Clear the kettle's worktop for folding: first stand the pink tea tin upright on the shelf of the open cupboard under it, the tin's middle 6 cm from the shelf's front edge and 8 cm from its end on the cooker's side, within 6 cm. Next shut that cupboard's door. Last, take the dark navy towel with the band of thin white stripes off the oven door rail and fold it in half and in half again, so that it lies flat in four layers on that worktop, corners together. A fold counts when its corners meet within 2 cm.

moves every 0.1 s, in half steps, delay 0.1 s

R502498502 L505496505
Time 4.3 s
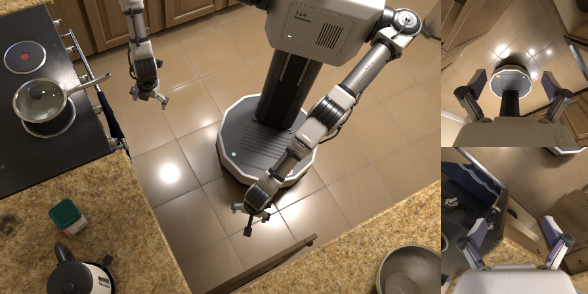C565 R463827443500600500595500470096e457714496 L553859350500600500405500530096e601768402

R474488484499508506500
R428474455498520514500
R400460428493526519500
R396450415491528521500
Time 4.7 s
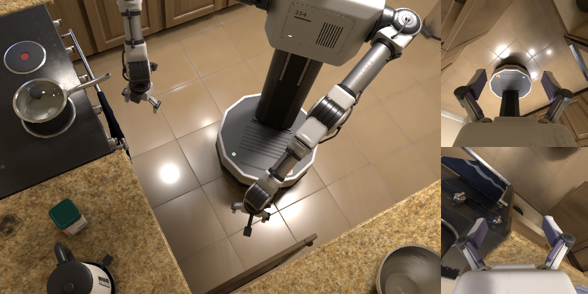C565 R453824437494600499592505461096e459712492 L553858350500600500405500530096e601769402

R404442410487526520500
R413434406483524520500
R424428403481520521500
R433422399479518521500
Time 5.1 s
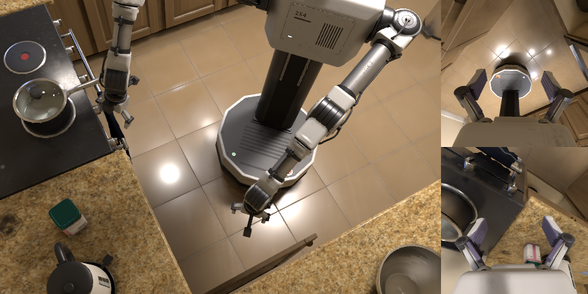C565 R433813418481598493582512445096e465706479 L553859350500600500405500530096e601769402

R445418395477514519500
R454414390475512518500
R466412390473510518500
R477410389471508516500
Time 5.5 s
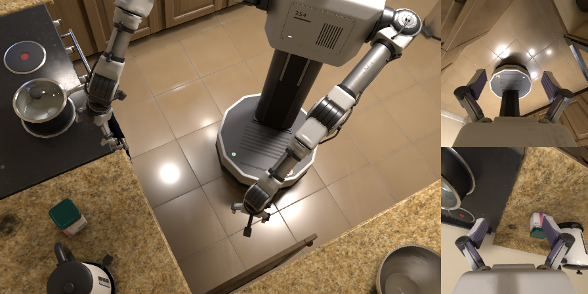C565 R422796395468593481575513435096e473704466 L553859350500600500405500530096e601769402

R488408391470506514500
R499406391470504514500
R509404390470502514500
R519404392470500512500
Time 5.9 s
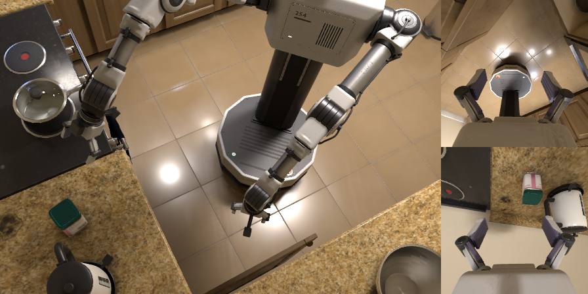C565 R419780375459585467571507430096e481703455 L552859350500600500405500530096e601768402

R521426418476498509500
R514462462
R505490495
hold
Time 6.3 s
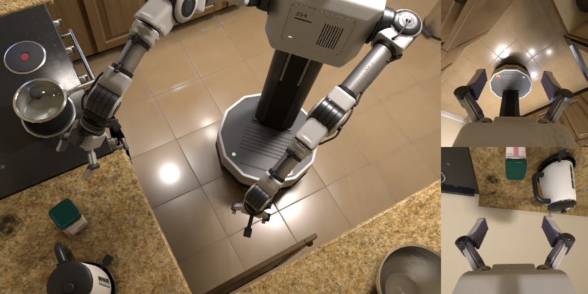C565 R422766358455577455571501429096e488704448 L553859350500600500405500530096e601768402

hold
hold
R506496503
R509494505
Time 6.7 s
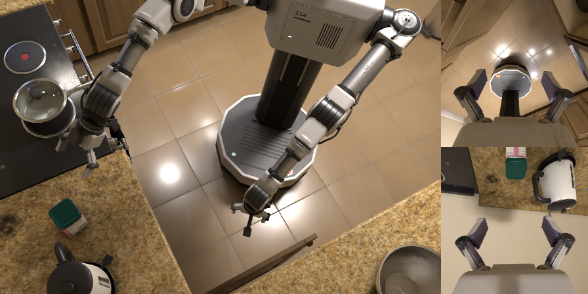C565 R421766359455577455571500430096e487704448 L552858350500600500405500530096e601768402

hold
hold
hold
hold
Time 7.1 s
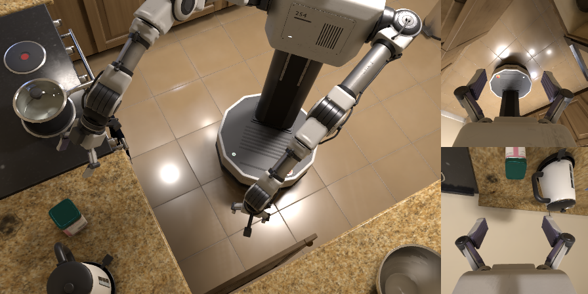C565 R422766359455577455571500430096e488703449 L553858350500600500405500530096e601768402

hold
R506500503 L507498505
R505506505e499518494 L507506507e502520500
R505516505e499530494 L507516507e502528500
R503526505e499540494 L505524507e502540500
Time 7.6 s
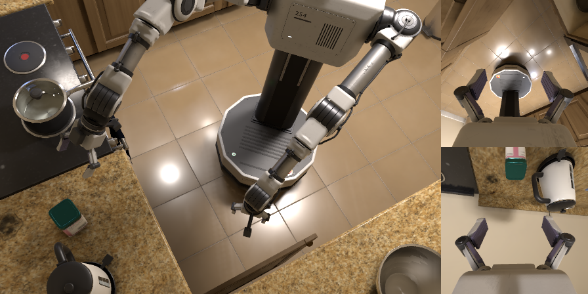C565 R422767359455577455571500430096e488703449 L553859350500600500405500530096e601769402

R504534503e499548492 L505532505e504552503
R504544503e499554492 L505542505e505568505
R504548503e499558492 L505550505e505578505
R504550503e499558492 L505550505e505578505
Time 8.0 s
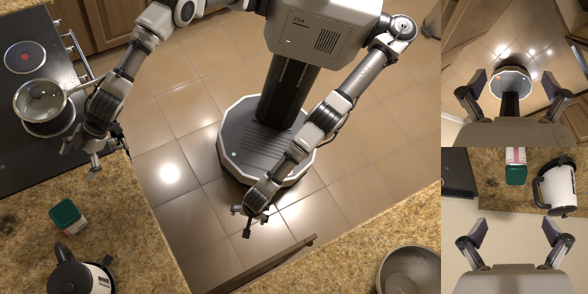C565 R422773359455577455571500430096e488711449 L553865350500600500405500530096e601777403

R504544503e499556492 L507544505e504564503
R506540503e499552492 L507538505e504556503
R505536505e499552494 L507536507e502548500
R505538505e499554494 L505538507e502550500
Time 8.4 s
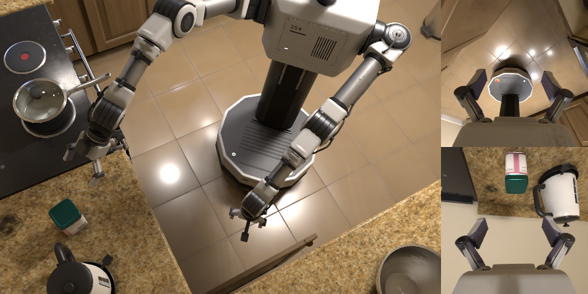C565 R422783359455577455571500430096e487720449 L553876350500600500405500530096e601789403

R504542503e499556494 L505540507e502552502
R504542503e499556492 L505538505e502554502
R504540503e499554492 L505538505e502554502
R504542503e499554494 L505542505e504558503
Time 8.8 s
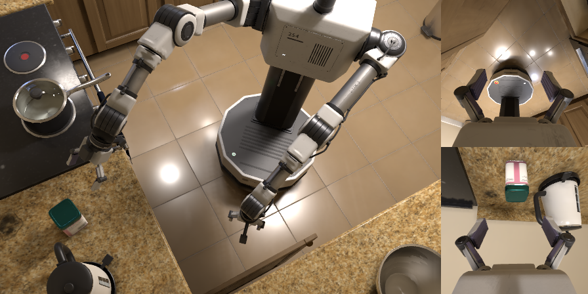C565 R422794359455577455571500430096e487729449 L553886350500600500405500530096e601798403

R504544503e499556492 L507544507e504562503
R504542503e499554494 L507540505e502556502
R504540503e499552494 L505538505e502552502
R503542505e499554494 L505540505e502554502
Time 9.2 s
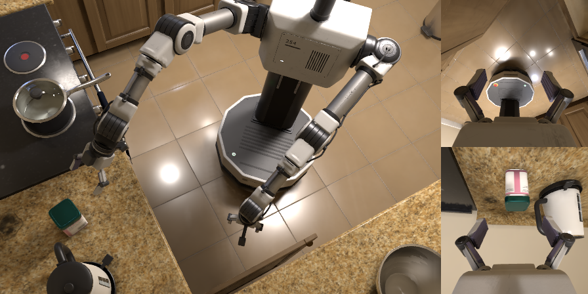C565 R422803359455577455571500430096e487738449 L553895350500600500405500530096e601807403

R503540505e499554494 L505540507e502552502
R504540503e499554494 L505540507e502550500
R504540503e499554494 L505538505e502550500
R506544503e499554492 L505542505e504558503
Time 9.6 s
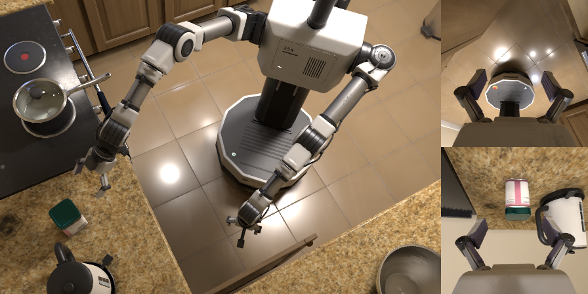C565 R422812359455577455571500430096e487748449 L553904350500600500405500530096e601816403

R504544503e499554494 L505542505e504558503
R504538503e499552494 L505538505e502550500
R504536503e499552494 L505536505e500542500
R504534503e501552494 L505532507e498534498
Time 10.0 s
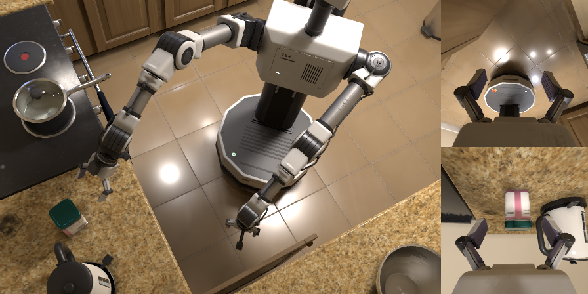C565 R422821359455577455571500430096e487757449 L553914350500600500405500530096e601825403

R504526503e501546494 L505524505e498526498
R504514503e501532494 L506514503e500522498
R504504503
hold
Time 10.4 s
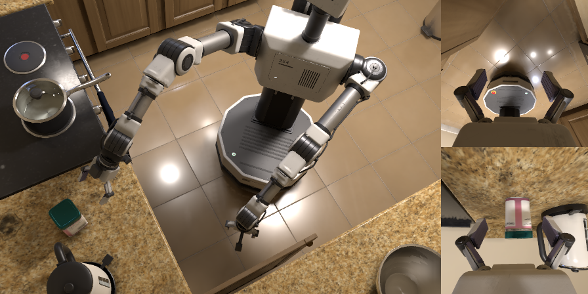C565 R422827359455577455571500430096e488764449 L553920350500600500405500530096e601829402

hold
hold
R479510477488498510500
R457520453477498521500
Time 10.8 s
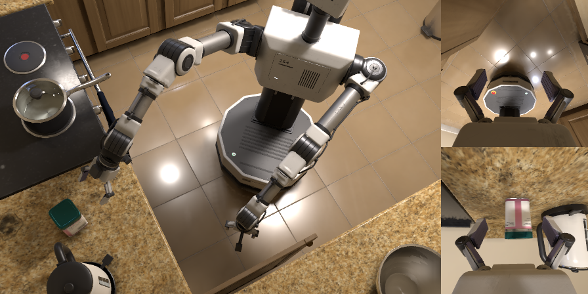C565 R422827359455577455571500430096e488764449 L553920350500600500405500530096e601830402

R448526445474498524500
R455518451476498523500
R464506458479498521500
R471500465479500519500
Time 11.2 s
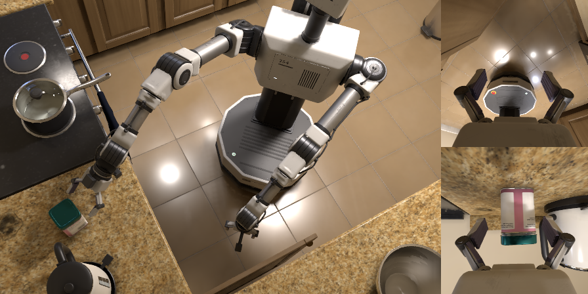C565 R412832349446562444572500431096e486777443 L553920350500600500405500530096e601830402

R473498467481500517500
R476500470483500516500
R487498482488500512500
hold
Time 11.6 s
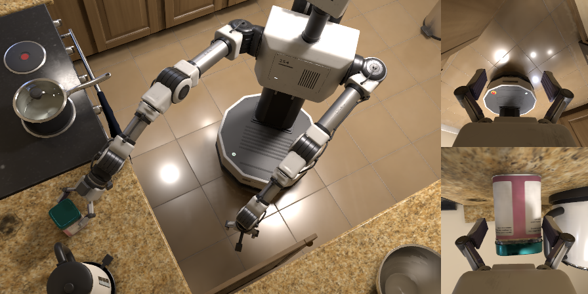C565 R406832342440550437572500431096e485790438 L553920350500600500405500530096e601830402

hold
R507496505498500502460
R507498505500500500460
R507500505500500500460
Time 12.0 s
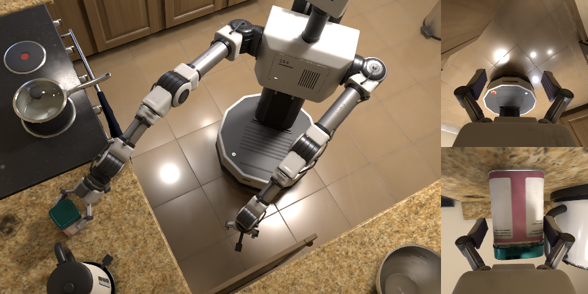C565 R404832340438545435572500431096e485792437 L553920350500600500405500530096e601830402

R507498505500500500469
hold
hold
hold
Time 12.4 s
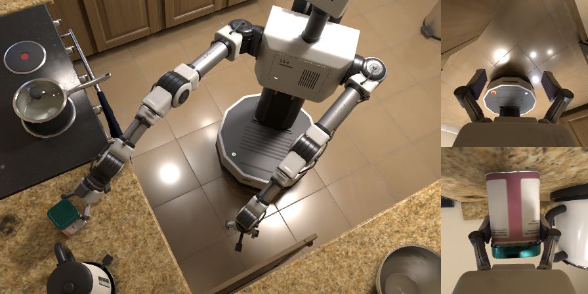C565 R404832340439545435572499431073e485793437 L553920350500600500405500530096e601830402

hold
R512490514500510500500
R519478523500520500500
R524466526500524500500
R535466536500522500500
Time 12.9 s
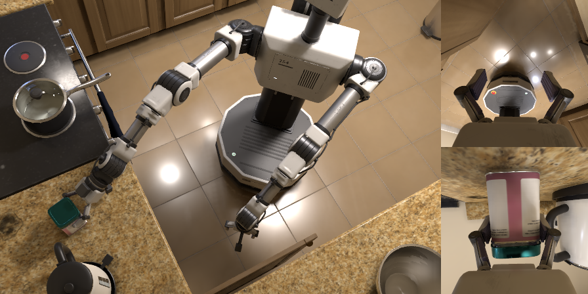C565 R405831341435545439568499427073e486788438 L553920350500600500405500530096e601830402

R549478548500518500500
R560486556500516502500
R569490565500516500500
R583492577500518500500
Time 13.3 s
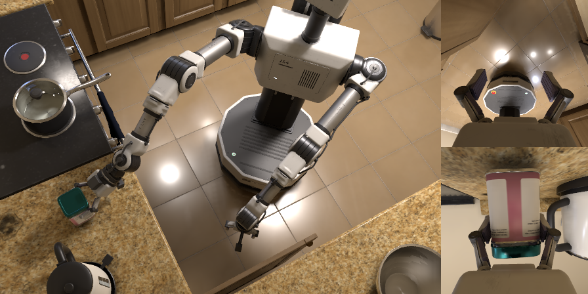C565 R412827347428545447559499419073e491772441 L553920350500600500405500530096e601830402

R594492585500520500500
R598492588502520500500
R596494588502522498500
R594496585502520498500
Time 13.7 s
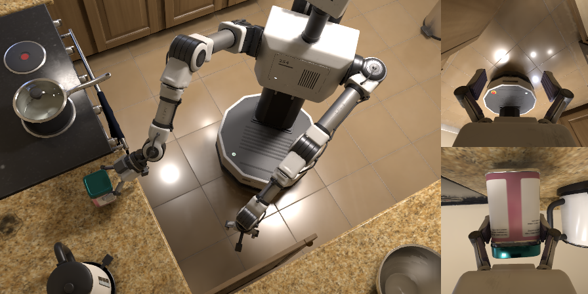C565 R429826363422544456549499413073e498755448 L553920350500600500405500530096e601830402

R597498582500518498500
R601498578500514500500
R600502574502512500500
R597512567502508500500 L505496505
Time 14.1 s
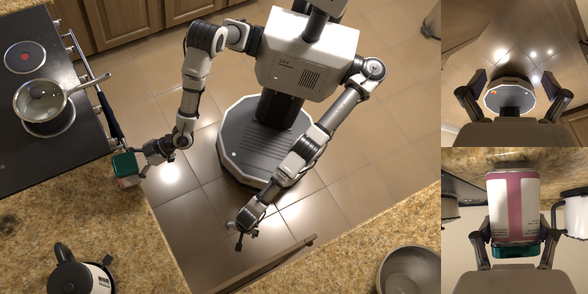C565 R448826379418545466538499408073e511743451 L553920350500600500405500530096e601831402

R577532552502506500500
R546562531
R518570515
R505542505
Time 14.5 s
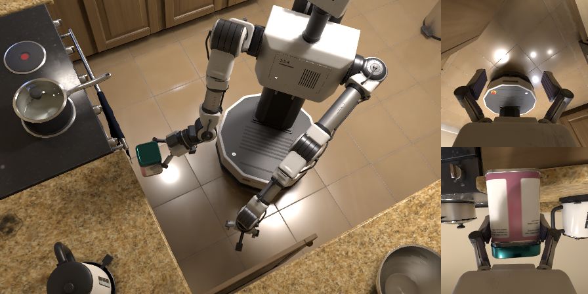C565 R466831391416545470534500406073e525741447 L553920350500600500405500530096e601830402

hold
R505494505
hold
L503498505
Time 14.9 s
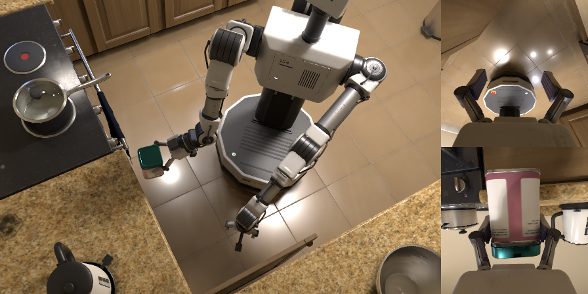C565 R467839392416545470533500406073e525744444 L553920350500600500405500530096e601830402

R502504500 L503504505
R502510500e499518496 L505510505e502518500
R504516501e498524498 L505516505e502522498
R504520503e500530498 L504522503e502532500
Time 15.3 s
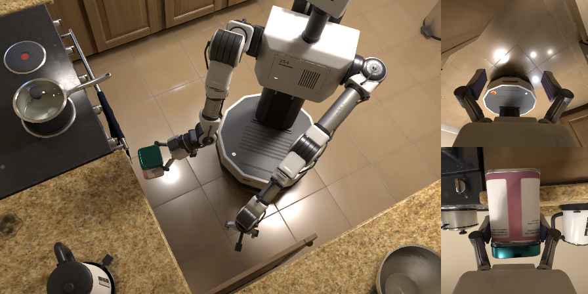C565 R467840392416545470533500406073e525746444 L553921350500600500405500530096e601831403

R504528503e499536496 L504526503e502542500
R502536502e497544495 L506534503e502548500
R502542500e497548495 L503542505e504556501
R502546500e497552493 L503548505e504568503
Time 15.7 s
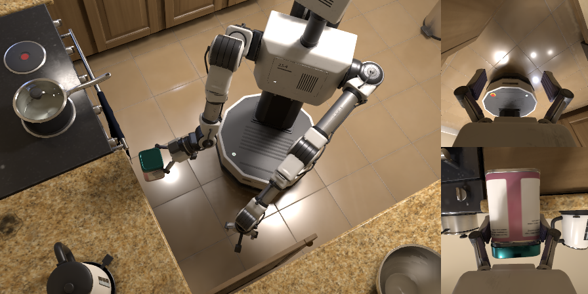C565 R467847392416545470533500406073e525752444 L553927350500600500405500530096e601838402

R504552503e498556490 L503552505e505580507
R504548503e497554491 L506550503e505574505
R504544503e499550494 L506546503e504562503
R502538502e498548498 L503540505e502552500
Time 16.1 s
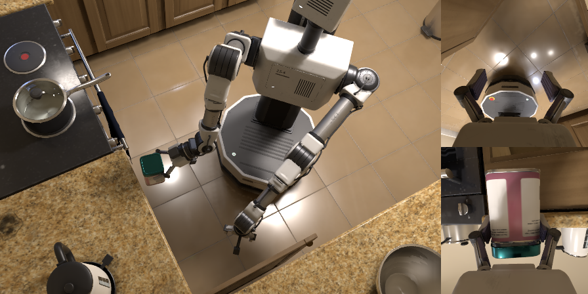C565 R467857392416545470533500406073e525763443 L553937350500600500405500530096e601851403

R502542502e499550496 L503542505e502554502
R502542502e499550496 L503542505e502554500
R504544501e499550496 L505544505e502554500
R504542501e499548496 L504542503e502554500
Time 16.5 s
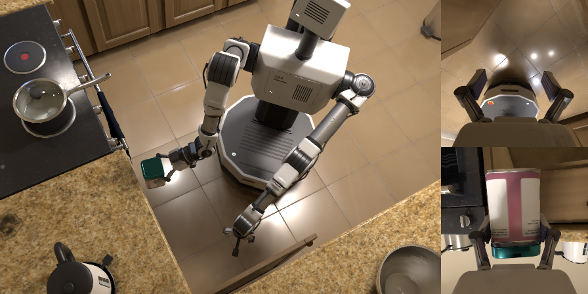C565 R467868392416545470533500406073e524772443 L553948350500600500405500530096e601861403

R504542503e499550496 L503544505e502556502
R502540502e498548498 L503540505e502550500
R502540502e497548495 L503540505e502550500
R502540500e499548496 L504540503e502552500
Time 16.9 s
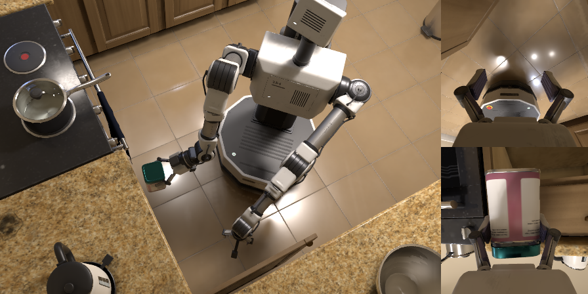C565 R467876392416545470533500406073e525782443 L553957350500600500405500530096e601870403

R502544500e499550496 L506544503e502556500
R502542500e498550498 L504542503e502548500
R502542502e499550496 L503544505e502550500
R504542503e499550496 L503544505e502556502
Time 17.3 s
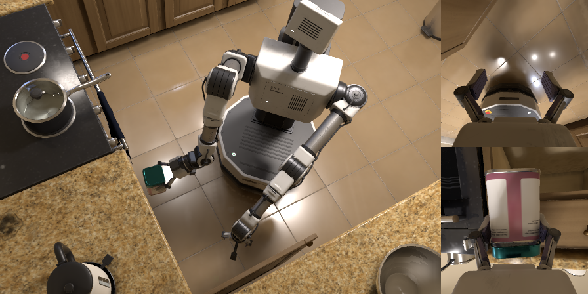C565 R467887392416545470533500406073e524791443 L553967350500600500405500530096e601879403

R504542503e499550496 L503542505e502554500
R502544500e499550496 L504542503e502556500
R502544500e497550495 L504542503e502556502
R502542502e499550496 L505544505e502552500
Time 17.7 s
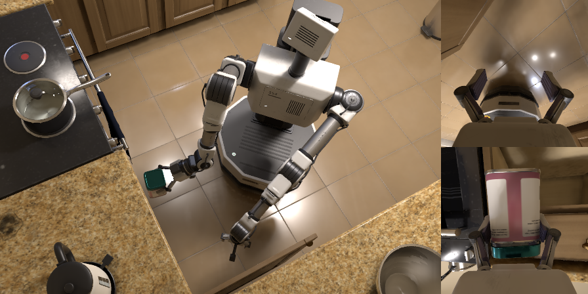C565 R467896392416545470533500406073e525801443 L553977350500600500405500530096e601889403

R502542502e499548496 L503542505e502552500
R502540502e498548498 L504538503e502548500
R502540500e501548496 L504540503e502550500
R504540501e501548496 L504542503e502550500
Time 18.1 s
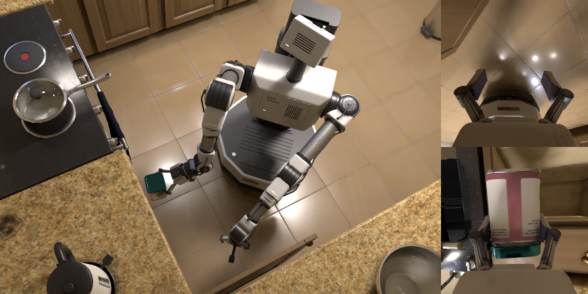C565 R467905392416545470533500406073e524811443 L553985350500600500405500530096e601898403

R504540501e501548496 L503544505e502552500
R502540502e498548498 L504540503e502550500
R502542502e496550497 L502542502e502554502
R502544502e499550496 L502544502e502554502
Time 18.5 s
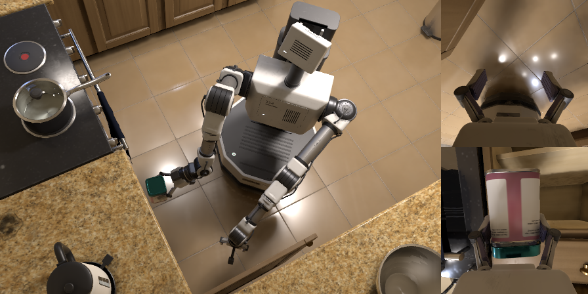C565 R467915392416545470533500406073e525820443 L553995350500600500405500530096e601907403

R502546500e499552496 L503546505e502558502
R502542500e499548496 L504542503e502550500
R502542502e499550496 L503544505e502554502
R502540502e498546498 L504540503e502550500
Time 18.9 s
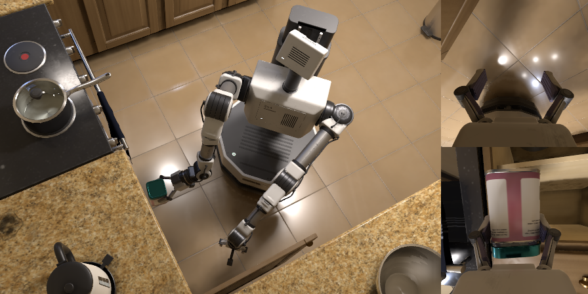C565 R467925392416545470533500406073e524830443 L553999350500600500405500530096e601917403

R502540500e499548496 L504540503e502550500
R502538500e500546498 L502538502e500544500
R502534500e502544502 L501536504e498534498
R502526502e501538504 L502528502e499524496
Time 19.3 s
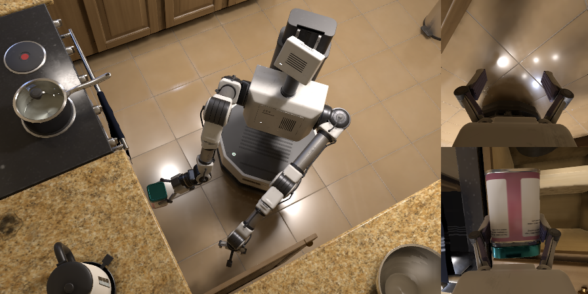C565 R467934392416545470533500406073e525839443 L553999350500600500405500530096e601926403

R502520502e500530500 L504518501e500522498
R502512502e499520496 L504512503e502520500
R502508500 Le502518500
hold
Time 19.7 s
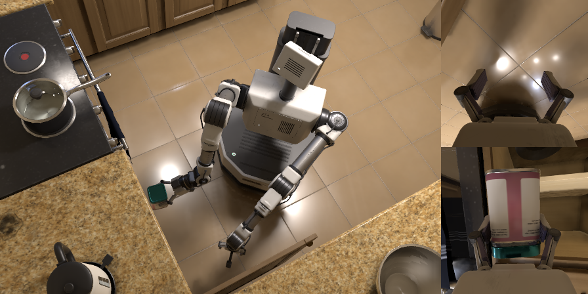C565 R467938392416545470533500406073e525844444 L553999350500600500405500530096e601929402

L502498502
hold
hold
hold
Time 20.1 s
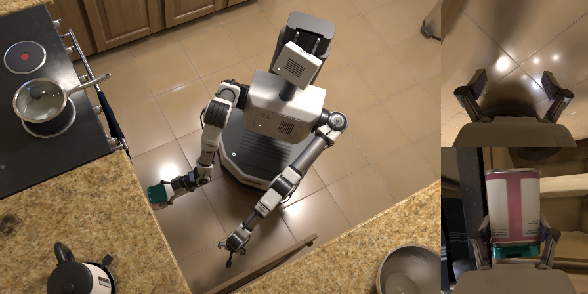C565 R467939392416545470533500406073e525845444 L553999350500600500405500530096e601930402

R465502480498496500500
R427506461498492500500
R404512451500490500500
R408508452500490502500
